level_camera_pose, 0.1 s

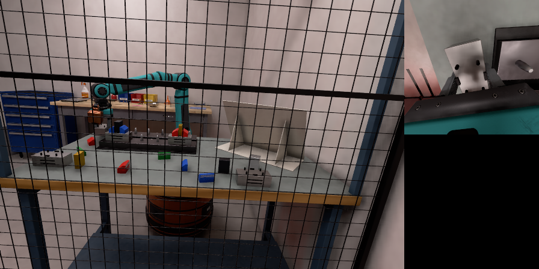R -566 295 1121, 0 100 0, 98 0 18, 56. Base. Camera 346, 1 25 97, 100 -6 0
R358574530500600500598500518056 B500500500

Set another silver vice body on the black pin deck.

R363561531500600500589500546046
